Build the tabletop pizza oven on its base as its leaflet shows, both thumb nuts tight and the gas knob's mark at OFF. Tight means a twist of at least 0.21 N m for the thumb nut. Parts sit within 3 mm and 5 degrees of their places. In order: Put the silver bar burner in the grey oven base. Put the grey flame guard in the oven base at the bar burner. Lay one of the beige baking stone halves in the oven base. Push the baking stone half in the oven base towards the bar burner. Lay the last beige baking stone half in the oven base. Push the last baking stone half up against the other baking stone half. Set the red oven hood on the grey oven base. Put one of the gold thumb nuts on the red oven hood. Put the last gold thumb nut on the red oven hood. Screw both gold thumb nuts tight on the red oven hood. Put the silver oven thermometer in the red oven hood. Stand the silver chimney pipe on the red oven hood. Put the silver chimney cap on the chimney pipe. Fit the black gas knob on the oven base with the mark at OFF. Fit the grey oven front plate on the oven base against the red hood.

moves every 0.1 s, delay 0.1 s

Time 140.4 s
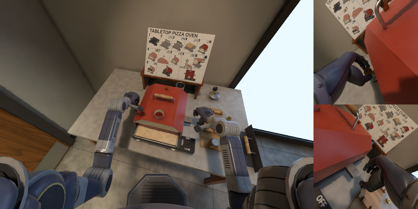C553 R558655337496598520483479596034t515522624i521571625m504571625r487572622l473574609e567631228 L465658368502598521475521406019t516471624i524438625m507438625r490457555l478458551e444632259 E500553

L500504498
L499505497
L499505498
L499505499
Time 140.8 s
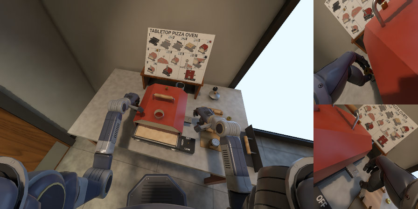C553 R558655337496598520483479596034t515522624i521571625m504571625r487572622l473574609e567631228 L465660368502598521475521406019t516471624i524438625m507438625r490457555l478458551e444632258 E500553

L500505499
L500504499
L500504499
L499505500
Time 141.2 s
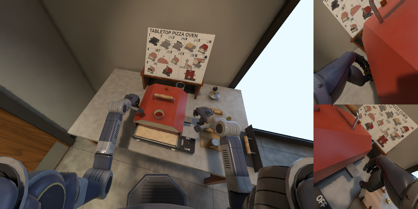C553 R558655337496598520483479596034t515522624i521571625m504571625r487572622l473574609e567631228 L465663368502598521475521406019t516471624i524438625m507438625r490457555l478458551e444633257 E500553

L499504500
L499503499
L499499499
hold
